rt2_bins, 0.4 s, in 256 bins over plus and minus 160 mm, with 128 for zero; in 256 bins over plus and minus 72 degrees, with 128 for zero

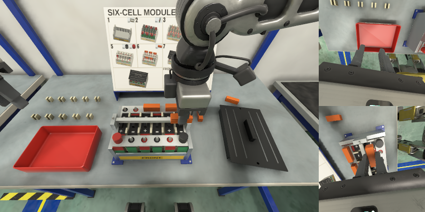R 307 -55 180, 1 -1 -100, -100 -3 -1, 17. L 319 342 217, 0 0 -100, -17 -99 0, 36. Base. Head 0 49. Camera 118 0 431, 66 0 -75, 0 -100 0

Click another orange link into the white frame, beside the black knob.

0 111 158 109 129 129 127 254 128 128 128 128 128 128 172 128 128 128 128 128
